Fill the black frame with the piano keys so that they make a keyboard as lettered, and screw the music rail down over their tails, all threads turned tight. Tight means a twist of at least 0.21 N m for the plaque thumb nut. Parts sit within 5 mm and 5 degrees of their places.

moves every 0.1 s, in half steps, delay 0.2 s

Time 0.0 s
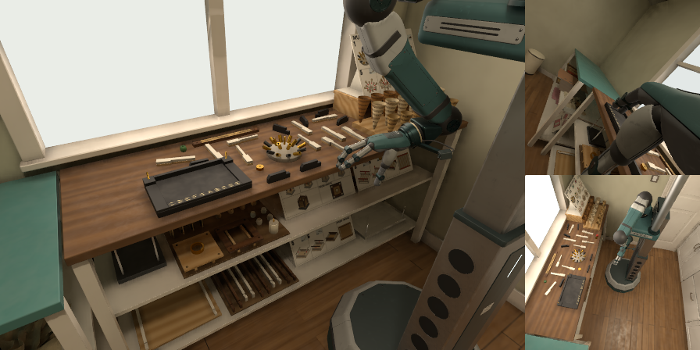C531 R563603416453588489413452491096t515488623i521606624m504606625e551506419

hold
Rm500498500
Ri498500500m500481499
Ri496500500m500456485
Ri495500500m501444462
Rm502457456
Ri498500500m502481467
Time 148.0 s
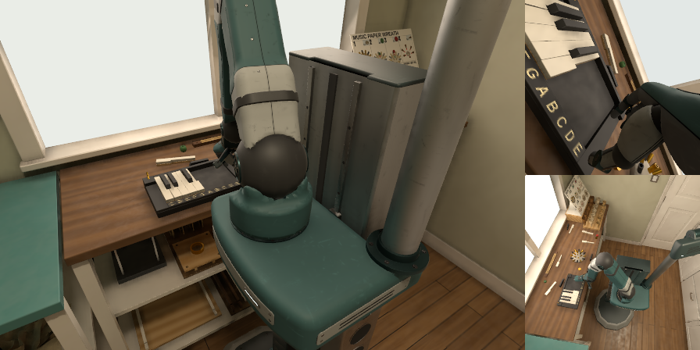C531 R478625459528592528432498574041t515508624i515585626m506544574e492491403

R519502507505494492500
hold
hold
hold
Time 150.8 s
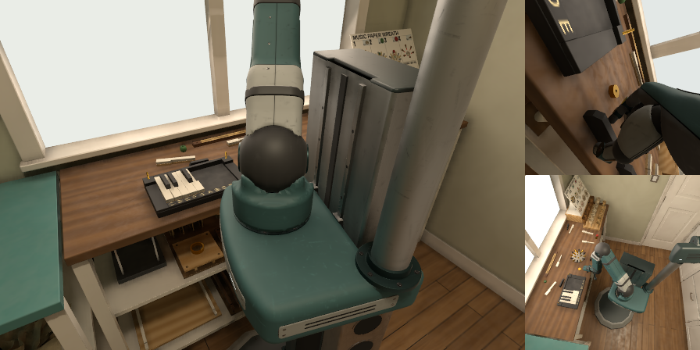C531 R512637468541588524449500586022t515520625i515571626m507543574e507501421

Rt500504500i500494500m499500500
Rt500505500i500494500
Rt500504500i500495500m500500501
Rt500504500i501494500
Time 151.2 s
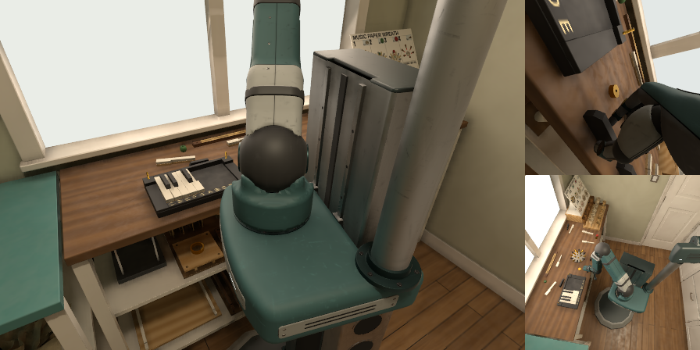C531 R512636468541588524449500586015t515524624i515566626m506543574e507501421

Rt500504500i501494500
Rt500504500i501494500
Rt500504500i500496500
Rt500504500
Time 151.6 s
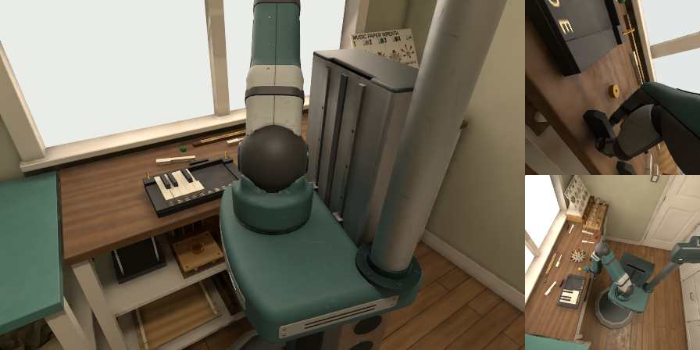C531 R512636468541588524449500586007t516529624i516559626m506543574e507501421

Rt500504500
R500496500t500502500
R500478500t500503499i501494498m500500499
R498456499t500506498i501490497m500500497
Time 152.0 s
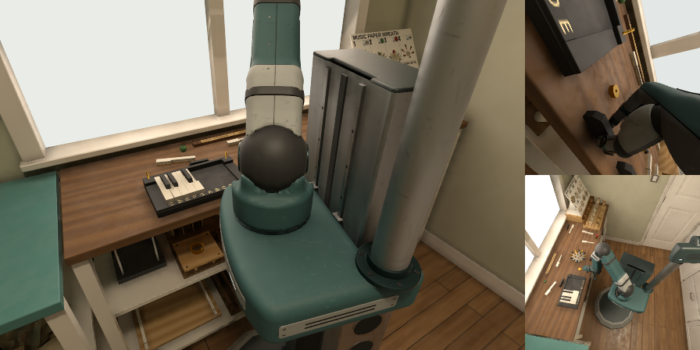C531 R512636468541588525449500586003t516532625i516558626m506543574e507501420

R485432498500496500500t500510497i502488496
R468418499500492500500m500500497
R441428496500484500500t501511497m500500497
R416448494500478500500m500500497
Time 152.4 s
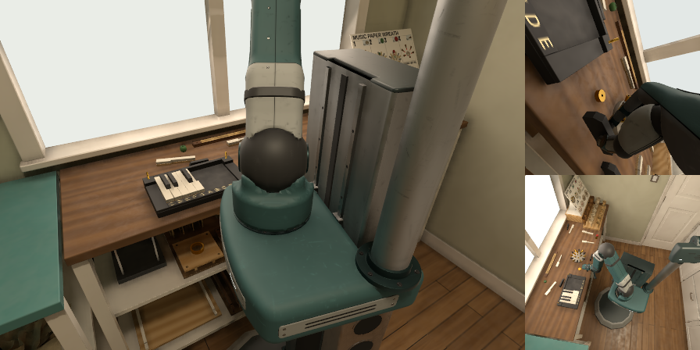C531 R508623468540588526446500584002t515532624i516555625m506543571e505490407

R402468495500474500500m500500497
R397480494500472500500
R393490494500472500500m500500497
R389498492499472502500
